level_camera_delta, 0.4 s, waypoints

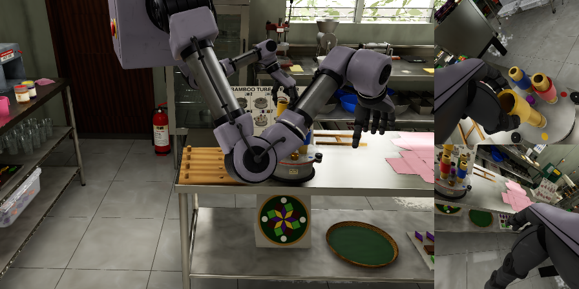R 375 392 888, 0 100 0, 60 0 80, 96, tips 15 -12 123, 26 105 124, 5 106 125, -16 106 122, -40 102 103. L 274 512 1487, 0 100 0, -85 0 52, 42, tips 15 -18 124, 23 -75 125, 5 -76 125, -12 -43 56, -28 -40 51. Base. Camera 806, 0 43 90, 100 0 0

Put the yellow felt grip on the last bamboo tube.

R500500500500501500500t500500500i500500500r500500500 L500510500500500500484t502488498i500506499m500508498r500500500l501501501 B500500500
